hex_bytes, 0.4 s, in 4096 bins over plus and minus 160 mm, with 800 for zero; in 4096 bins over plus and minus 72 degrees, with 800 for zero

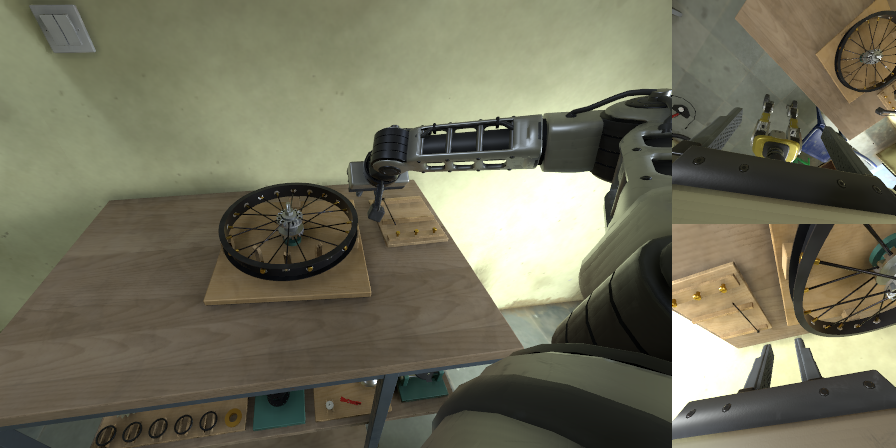R 73 362 569, -8 76 65, -99 0 -12, 30. L -266 -3 163, 0 100 0, 77 0 63, 110. Base. Head -39 39. Camera 507, 0 63 78, 100 0 0

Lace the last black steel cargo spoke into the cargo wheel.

8004DEA907F083B7E8B90800800800800800800000800800800800800
